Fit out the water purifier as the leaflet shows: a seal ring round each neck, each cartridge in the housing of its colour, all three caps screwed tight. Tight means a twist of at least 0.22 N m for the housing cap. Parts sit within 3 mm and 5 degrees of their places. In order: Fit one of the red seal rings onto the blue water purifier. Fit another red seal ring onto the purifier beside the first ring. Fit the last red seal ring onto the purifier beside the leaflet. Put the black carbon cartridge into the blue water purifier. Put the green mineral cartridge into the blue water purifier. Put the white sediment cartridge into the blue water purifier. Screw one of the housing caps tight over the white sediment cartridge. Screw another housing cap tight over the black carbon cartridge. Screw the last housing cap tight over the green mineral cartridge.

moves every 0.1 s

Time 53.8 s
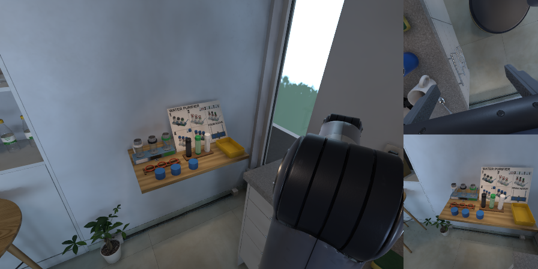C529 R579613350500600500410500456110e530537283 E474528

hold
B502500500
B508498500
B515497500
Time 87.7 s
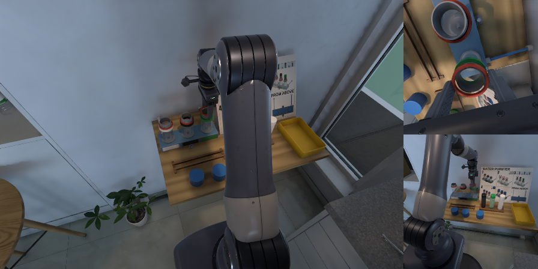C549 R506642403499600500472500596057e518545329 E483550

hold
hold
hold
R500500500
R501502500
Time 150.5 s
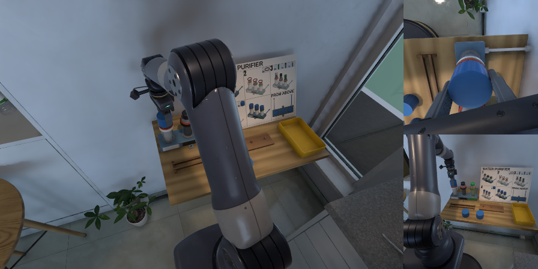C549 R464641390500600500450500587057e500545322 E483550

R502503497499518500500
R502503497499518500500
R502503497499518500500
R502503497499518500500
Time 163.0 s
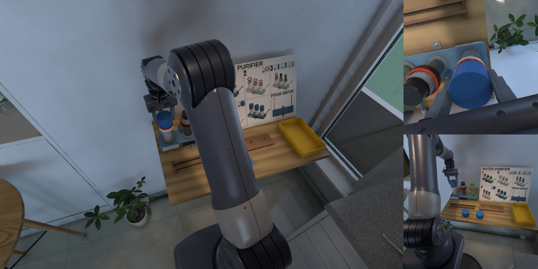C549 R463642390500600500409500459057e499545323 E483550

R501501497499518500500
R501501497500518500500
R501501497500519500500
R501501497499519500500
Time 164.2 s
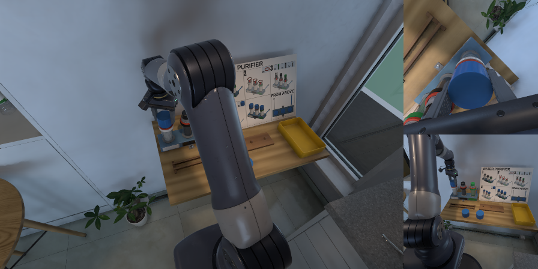C549 R463642390500600500402500521057e499545323 E483550

R501501497500517500500
R501500498500517500500
R501500497499517500500
R501500497499517500500
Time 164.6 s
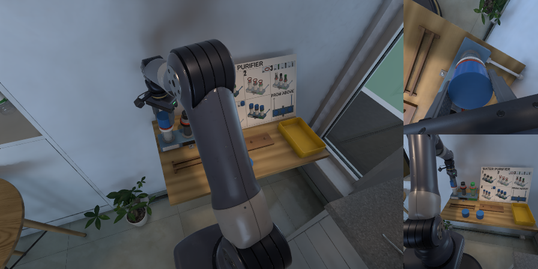C549 R463642390500600500411500546057e499545323 E483550

R501500498500516500500
R501500498500516500500
R501501498500517500500
R500501498500517500500
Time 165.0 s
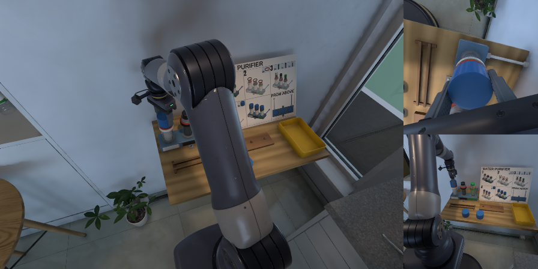C549 R463642390500600500426500567057e499545323 E483550

R500501498499517500500
R500501498500517501500
R501501498500517500500
R501500498500517500500
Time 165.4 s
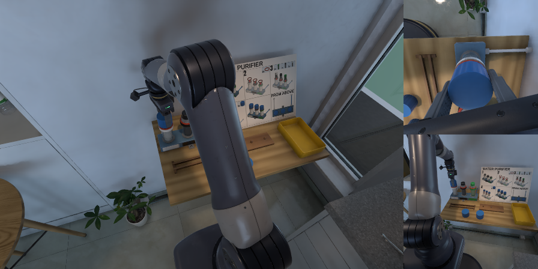C549 R463642390500600500449500586057e499546323 E483550

R500500498500517500500
R500500498500515500500
R500500498500509500500
hold
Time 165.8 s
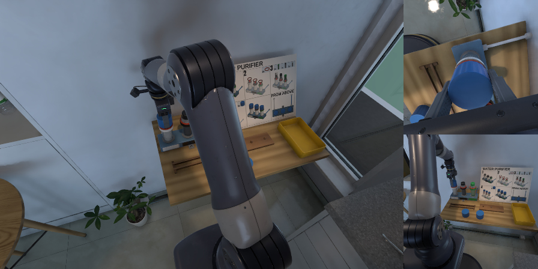C549 R463642390500600500468500595057e499546323 E483550

hold
R500500498500507500500
R500500498500514500500
R500500498500517501500
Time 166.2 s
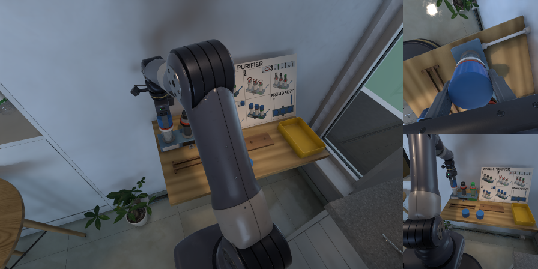C549 R463642390500600500476500597057e499546323 E483550

R500500498500517501500
R500500498500517500500
R500500498500517500500
R500500498500517500500
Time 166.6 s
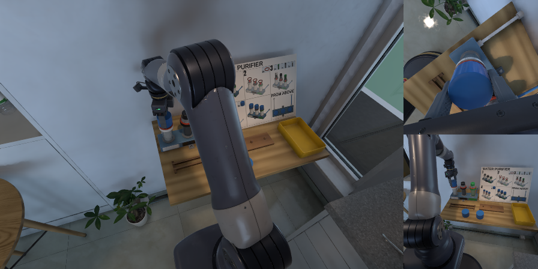C549 R463642390500600500505500600057e499545323 E483550

R500500498500517500500
R500500498500516500500
R500500498500516500500
R500500498500517500500
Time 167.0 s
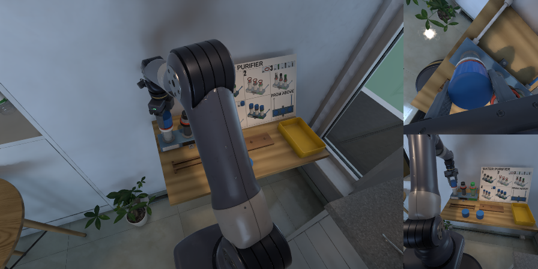C549 R463642390500600500531500595057e499545323 E483550

R500500498500517500500
R500500498500517500500
R500500498500517500500
R500501498500517500500
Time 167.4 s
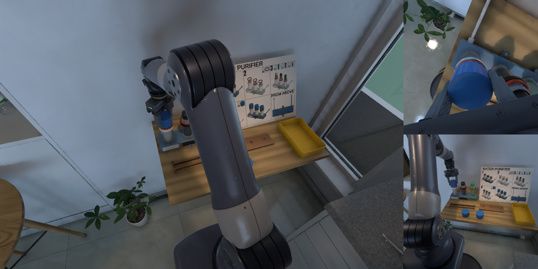C549 R463642390500600500554500584057e499545323 E483550

R500501498500517500500
R500501498500517500500
R500501498500516500500
R500501498500509500500
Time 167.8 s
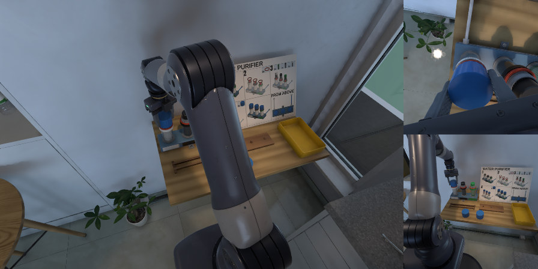C549 R463642390500600500572500569057e499546323 E483550

hold
hold
R500501498500500500513
hold
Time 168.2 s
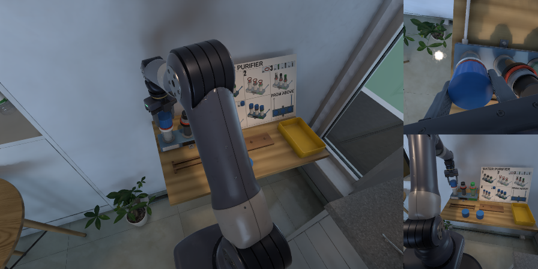C549 R463642390500600500576500565058e499546323 E483550

R501500499
hold
R501498500500496501500
R501499500500478501500
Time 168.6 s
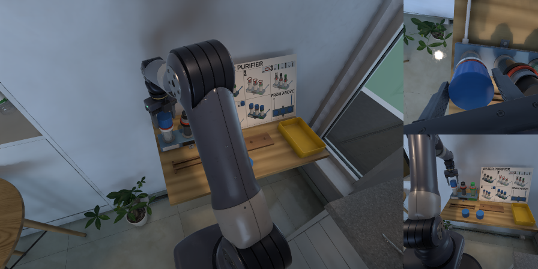C549 R463643389500600500574500567070e499546323 E483550

R501499499500459500500
R501499499500451500500
R501499499500450500500
R501499499500449500500
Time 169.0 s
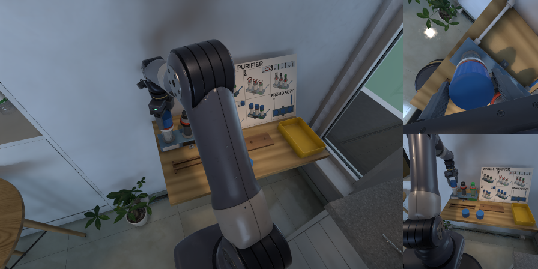C549 R463643389499600500525500597070e499546323 E483550

R501499499500449500500
R501499499500449500500
R501500500500449500500
R501500500500449500500
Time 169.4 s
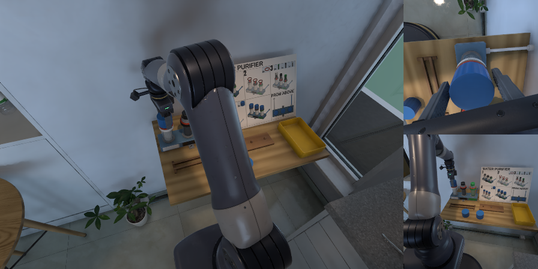C549 R463643389500600500450500587070e499546323 E483550

R501499499500449500500
R501499499500449500500
R501499499500449500500
R501499499500449501500
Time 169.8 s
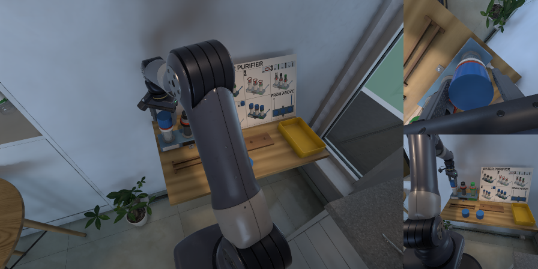C549 R463643389500600500402500517070e499546323 E483550

R501499499500449501500
R501499499500450500500
R501499499500449500500
R501499500500449500500
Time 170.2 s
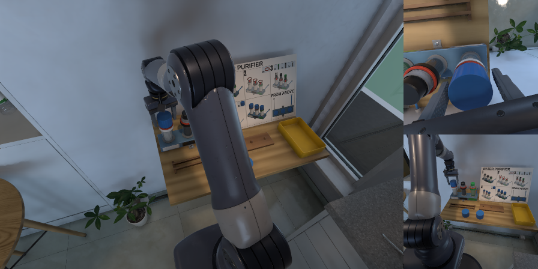C549 R463643389500600500418500443070e499546323 E483550

R501499500501450500500
R501500499501450500500
R501499499500450500500
R501499499500449500500
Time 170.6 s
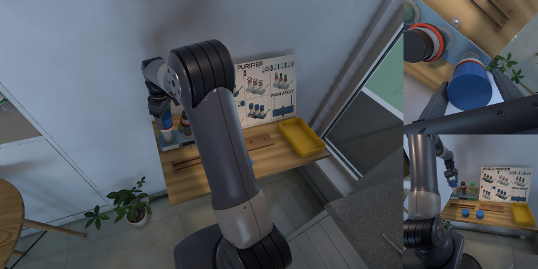C549 R463643389500600500481500402070e499546323 E483550

R501499499500449500500
R501499499500449500500
R501500500500449500500
R501500500500450500500
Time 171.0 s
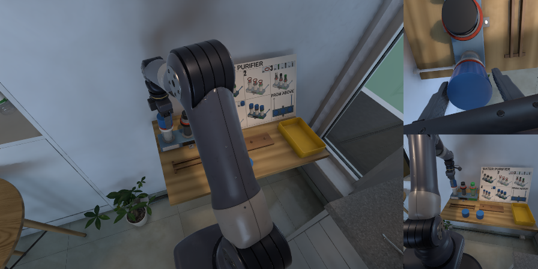C549 R463643389500600500555500416070e499546323 E483550

R501499500500449500500
R501499499501449500500
R501499499501450501500
R501499499500450500500
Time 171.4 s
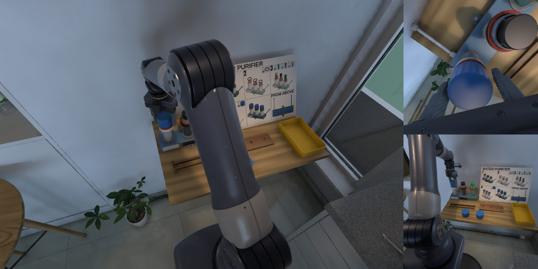C549 R463643389500600500595500469070e499546323 E483550

R501499499500452500500
R500499499500471500500
R501499499500491500500
hold
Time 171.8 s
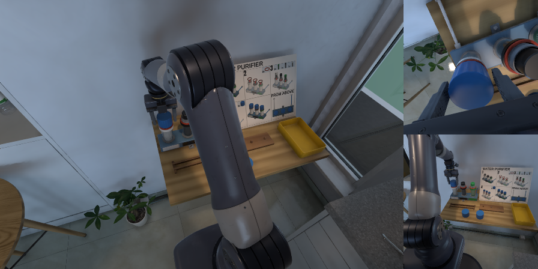C549 R463643389500600500597500524070e499546323 E483550

hold
R501499500
R501499500500500500497
hold
hold
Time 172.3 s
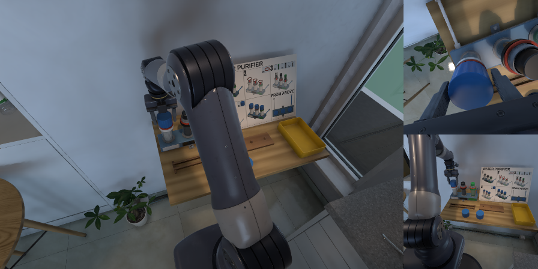C549 R463643389500600500597500524067e499546323 E483550

R501499499500500501497
hold
R501499500500500500497
hold
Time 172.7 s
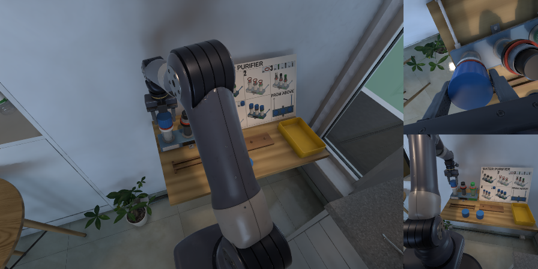C549 R463643390500600500597501524061e499546323 E483550

R501500499500500500497
hold
R501499499500500500497
hold
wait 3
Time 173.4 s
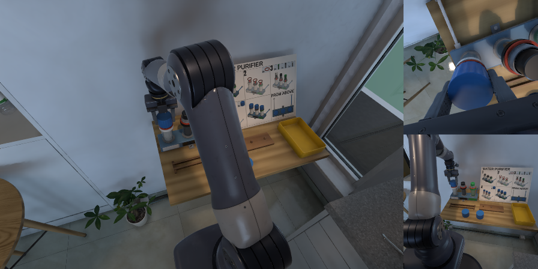C549 R463643389500600500597500524057e499546323 E483550

R501499499500507500500
R501499499500515500500
R501499499500517500500
R501499499500517500500
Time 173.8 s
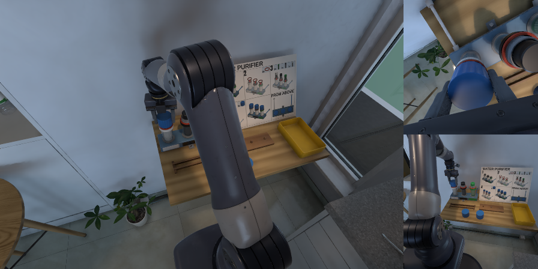C549 R463643389500600500600500507057e499546323 E483550

R501499500500517500500
R501499500500517500500
R501499500500517500500
R501499499500517500500
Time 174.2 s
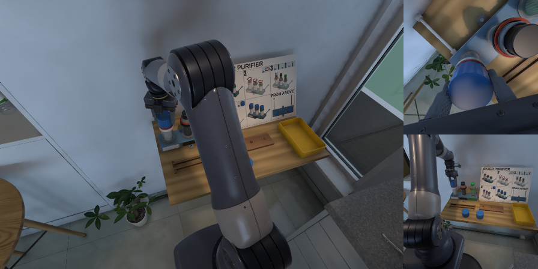C549 R463643389500600500598500481057e499546323 E483550

R501499499500517500500
R501499499500517500500
R501499499500517500500
R501499499500517500500
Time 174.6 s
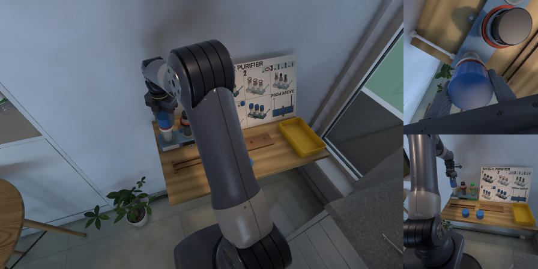C549 R463643389500600500590500456057e499546323 E483550

R501499499500517500500
R502499499500516500500
R502499499500510500500
hold
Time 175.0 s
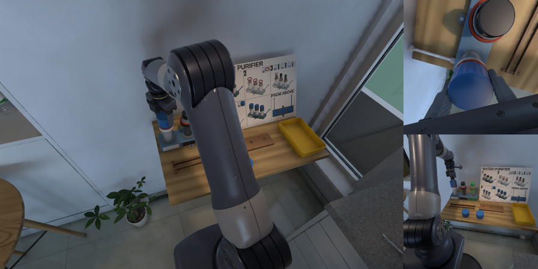C549 R463643389500600500578500437057e499546323 E483550

hold
R502499499500507500500
R502499499500514500500
R502499499500517500500
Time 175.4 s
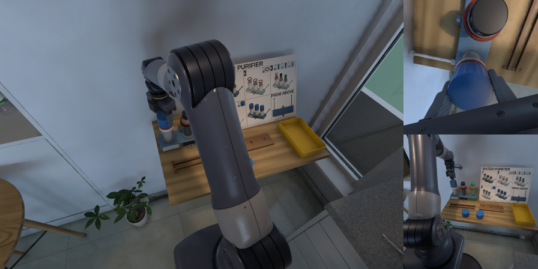C549 R463643389500600500571500429057e499546323 E483550

R502499499500518500500
R502499499500517500500
R502499499500517500500
R502499499500517500500
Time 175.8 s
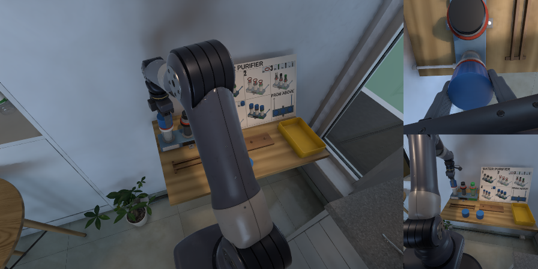C549 R463643389500600500553500415057e499546323 E483550

R502499499500517500500
R502499499500518500500
R502499499500518500500
R502499499500517500500
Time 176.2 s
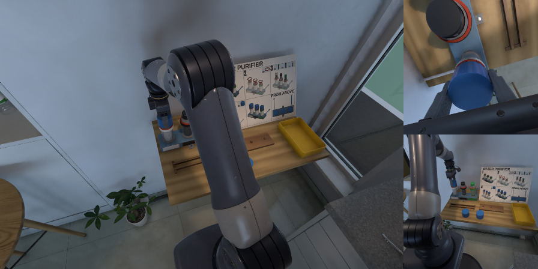C549 R463643390500600500525500403057e499546323 E483550

R502499499500517500500
R502499499500517500500
R502499499500516500500
R502499499500510500500
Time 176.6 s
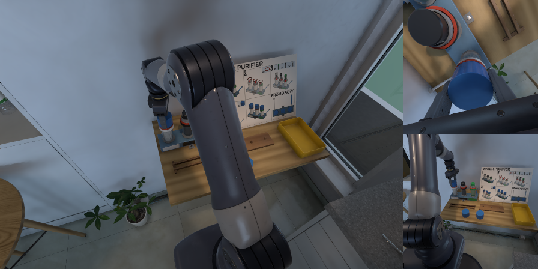C549 R463643390500600500500500400057e499546323 E483550

hold
hold
R502499499500507500500
R502499498500514500500
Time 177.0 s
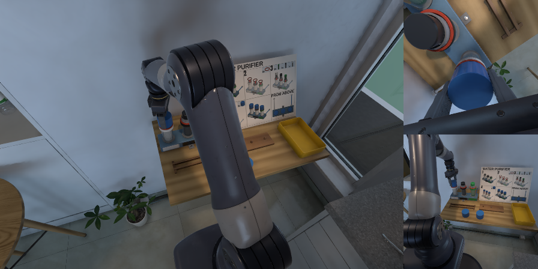C549 R463643390500600500493500400057e499546323 E483550

R502500498500517500500
R502500498500517500500
R502500498500517500500
R502500498500517500500
